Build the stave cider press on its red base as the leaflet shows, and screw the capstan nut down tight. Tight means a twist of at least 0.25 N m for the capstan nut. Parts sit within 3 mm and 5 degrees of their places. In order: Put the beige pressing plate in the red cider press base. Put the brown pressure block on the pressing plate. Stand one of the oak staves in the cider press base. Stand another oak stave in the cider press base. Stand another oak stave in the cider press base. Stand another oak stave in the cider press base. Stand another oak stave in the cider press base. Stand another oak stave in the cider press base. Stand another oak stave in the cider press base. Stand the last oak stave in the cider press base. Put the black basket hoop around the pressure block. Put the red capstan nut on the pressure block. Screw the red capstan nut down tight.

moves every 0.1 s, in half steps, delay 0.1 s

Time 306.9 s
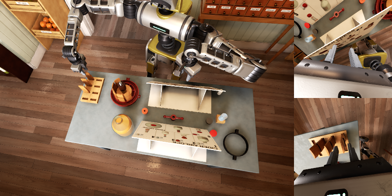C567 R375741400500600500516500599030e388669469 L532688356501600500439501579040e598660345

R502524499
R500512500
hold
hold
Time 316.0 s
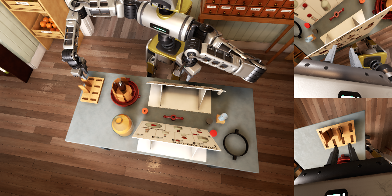C567 R380733387501600500516500599030e388666458 L532688356501600500439501579040e598660345

R470552498
R489550499
R497538500
R500524500
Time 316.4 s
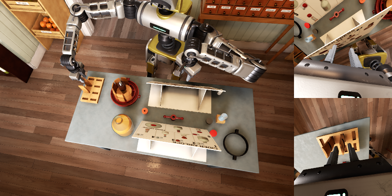C567 R374744387500600500516500599030e388670456 L532688356501600500439501579040e598660345

R500512500
R500504500
hold
hold
R500500500500500500470
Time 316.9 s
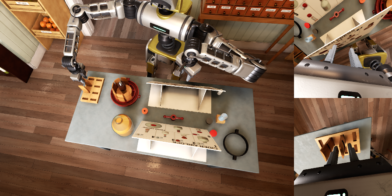C567 R374746387500600500516500599030e388671455 L532688356501600500439501579040e598660345

hold
hold
hold
hold
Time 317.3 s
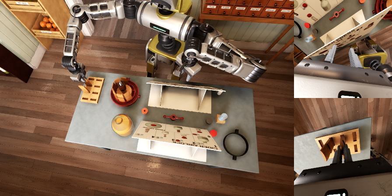C567 R374746387500600500516500599008e388671455 L532688356501600500439501579040e598660345

hold
R500484500e500490500
R503466500e501480507
R501448502
R501434502
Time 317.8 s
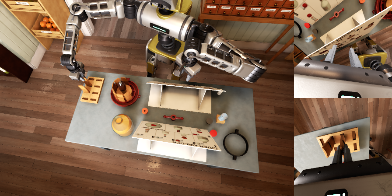C567 R374742387500600500516500599008e388669456 L532688356501600500439501579040e598660345

R515428503
R535434508
R560456513
R579484518
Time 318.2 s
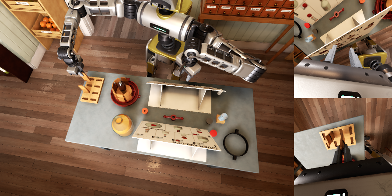C567 R379727389500600499516501599008e388665459 L532688356501600500439501579040e598660345

R590498519
R592500521
R590498522e501494507
R587498522e501490502
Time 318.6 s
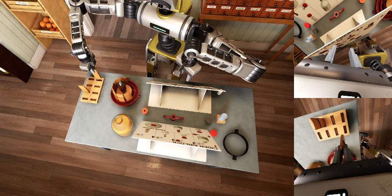C567 R399726393499600500516501599008e388664464 L532688356501600500439501579040e598660345

R587500522
R586502520
R586502518
R588502513500502497500
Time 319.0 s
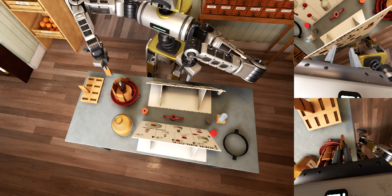C567 R418726397500600500516500599008e388663463 L532688356501600500439501579040e598660345

R582502506500512500500
R576502498500524500500e507480448
R569500493499532498500
R565500488500536500500
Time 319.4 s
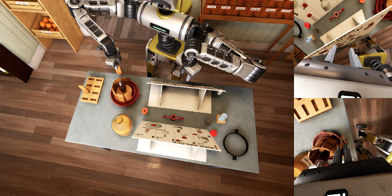C567 R436726398500600499528501596008e389660453 L532688356501600500439501579040e598660345

R563502485502538499500
R561502484500538497500
R557502482499538498500
R554504477500538500500
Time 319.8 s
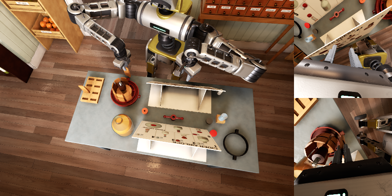C567 R449727395500600500554500584008e393658439 L532688356501600500439501579040e598660345

R546506468500536500500
R537508460500536500500
R520512455500534500500
R505518455497528500500
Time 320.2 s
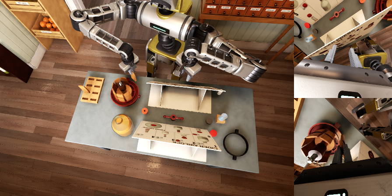C567 R458728387500600500575500566008e399657426 L532688356501600500439501579040e598660345

R484522461497516500500e507504489
R469522468e498506501
R471516477500500500500
R481510487
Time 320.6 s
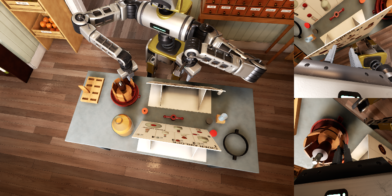C567 R455733379500600500581500558008e400659423 L532688356501600500439501579040e598660345

R492504493
hold
hold
R500500500
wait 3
R500502500
R500504500
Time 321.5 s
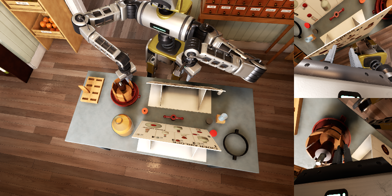C567 R453734378500600500581500558008e400660423 L532688356501600500439501579040e598660345

R500506500
R501508502502500499500
R501508502
R500508500
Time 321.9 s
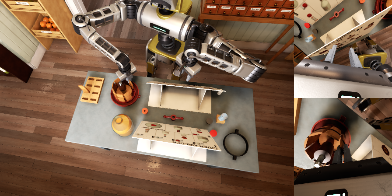C567 R453735378500600500581500558008e400661423 L532688356501600500439501579040e598660345

R500506500
R500506500
R500508500
R499508498
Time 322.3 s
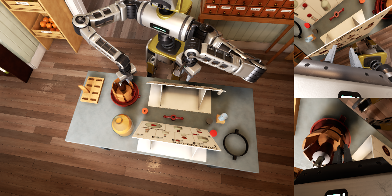C567 R453737378500600500581500558008e400661422 L532688356501600500439501579040e598660345

R499508498
R498508501
R500508503
R501506502
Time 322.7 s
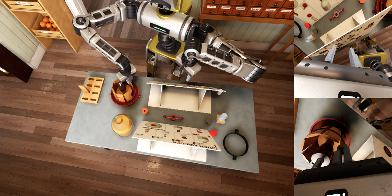C567 R453739378500600500581500558008e400662422 L532688356501600500439501579040e598660345

R500506500
R500508500
R500508500
R502506499
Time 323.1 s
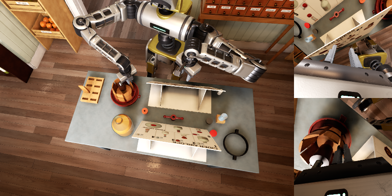C567 R453740378500600500581500558008e400663422 L532688356501600500439501579040e598660345

R502506499
R500508500
R500500500
hold
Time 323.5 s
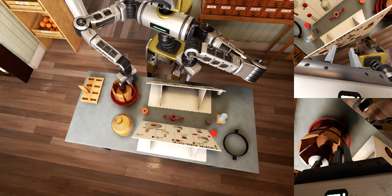C567 R453741378500600500581500558008e400664421 L532688356501600500439501579040e598660345

hold
hold
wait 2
R500500500500500500516
hold
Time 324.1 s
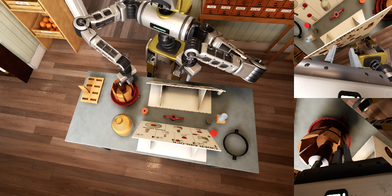C567 R453741378500600500581500558008e400664422 L532688356501600500439501579040e598660345

hold
hold
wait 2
R500486500
R500468500
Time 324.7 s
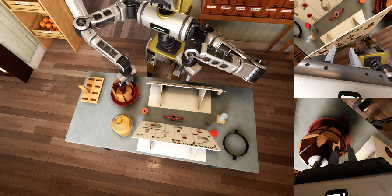C567 R453741378500600500581500558024e400664422 L532688356501600500439501579040e598660345

R493452501500496500500
R481444502500492500500
R456446510500484500500
R435454515500476500503
